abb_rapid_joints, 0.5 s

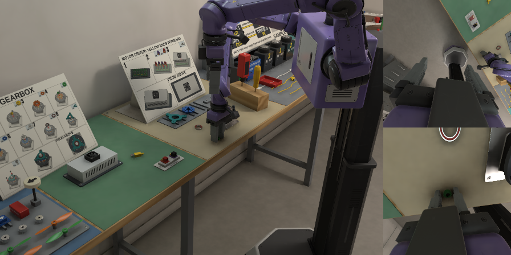R joints 107 8 40 101 -65 -48 133, 421 -53 12, 0 0 -100, -66 -75 0, 32. L joints 163 26 19 101 -5 -87 48, 480 251 374, 0 0 -100, 0 -100 0, 94. Torso joints 844. Base. Camera 607 1484 895, -5 -88 -48, -100 4 2
T_ROB_R: MoveAbsJ [106.5,8.2,39.6,101.4,-65.4,-47.8,133.5], vmax, fine, tool0;
T_ROB_R: g_MoveTo 31.8;
T_ROB_L: MoveAbsJ [163.5,25.7,19.0,100.7,-5.2,-86.8,48.0], vmax, fine, tool0;
T_ROB_L: g_MoveTo 94.0;
Set_torso [843.6];
Set_base [0.0,0.0,0.0];

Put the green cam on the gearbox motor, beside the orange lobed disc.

T_ROB_R: MoveAbsJ [106.8,8.5,39.6,101.6,-65.2,-47.9,133.4], vmax, fine, tool0;
T_ROB_R: g_MoveTo 0.0;
